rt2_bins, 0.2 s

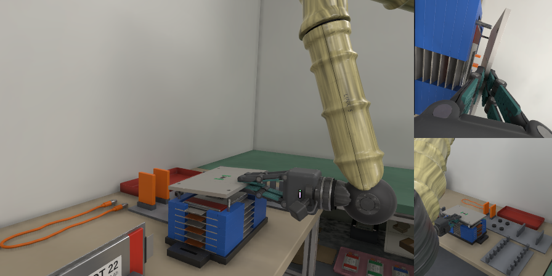R 666 2 956, 96 -27 -4, 4 -1 100, 8. Base. Camera 596 612 1130, 27 -96 -13, -96 -27 3

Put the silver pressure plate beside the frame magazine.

0 125 120 144 130 138 126 255 128 128 128
